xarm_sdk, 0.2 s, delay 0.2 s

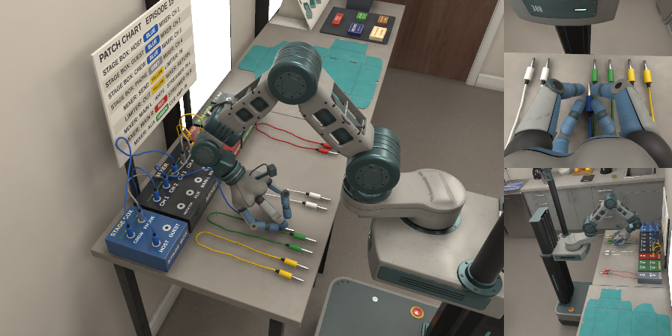R 397 119 883, -71 -2 -71, 48 72 -50, 23, tips 0 -21 158, 21 0 157, 0 21 157, -21 0 157. Base. Camera 215 845 1758, 24 -69 -68, -94 -35 2
arm.set_servo_cartesian([396.9, 119.4, 882.6, -144.5, -29.9, 127.0])
arm.set_gripper_position(122)
arm.move_thumb(0.0, -21.1, 157.5)
arm.move_index(20.9, 0.0, 157.3)
arm.move_middle(0.0, 20.9, 157.4)
arm.move_ring(-20.9, 0.0, 157.2)
base.move(0.0, 0.0, 0.0)

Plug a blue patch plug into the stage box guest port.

arm.set_servo_cartesian([396.9, 109.2, 882.4, -144.5, -29.9, 127.0])
arm.set_gripper_position(121)
arm.move_thumb(0.0, -21.0, 157.6)
arm.move_index(20.8, 0.0, 157.4)
arm.move_middle(0.0, 20.8, 157.4)
arm.move_ring(-20.7, 0.0, 157.3)
base.move(0.2, 0.0, 0.0)
